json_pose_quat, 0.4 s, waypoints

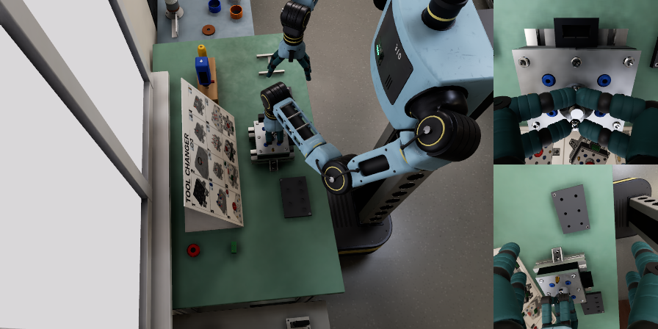R 301 -235 1030, 3 13 -99, -98 20 0, 112, tips 19 -66 131, 19 66 131, -19 66 131, -19 -66 131. L 371 -57 935, 0 0 -100, 0 100 0, 0, tips 19 6 108, 19 -6 108, -19 -12 109, -19 11 109. Base. Camera 482 577 2106, -1 -41 -91, -100 8 -2
{"right": {"position": [0.301, -0.235, 1.030], "rotation": [0.054, -0.631, 0.773, 0.042], "gripper": 0.112, "thumb": [0.019, -0.066, 0.131], "index": [0.019, 0.066, 0.131], "middle": [-0.019, 0.066, 0.131], "ring": [-0.019, -0.066, 0.131]}, "left": {"position": [0.371, -0.057, 0.935], "rotation": [0.001, -0.001, 1.000, 0.000], "gripper": 0.000, "thumb": [0.019, 0.006, 0.108], "index": [0.019, -0.006, 0.108], "middle": [-0.019, -0.012, 0.109], "ring": [-0.019, 0.011, 0.109]}, "base": [0.000, 0.000, 0.000]}

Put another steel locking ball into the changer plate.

{"right": {"thumb": [0.019, -0.067, 0.131]}, "left": {"position": [0.372, -0.057, 0.931], "thumb": [0.019, 0.004, 0.107], "index": [0.019, -0.004, 0.106], "middle": [-0.019, -0.006, 0.106], "ring": [-0.019, 0.006, 0.106]}}
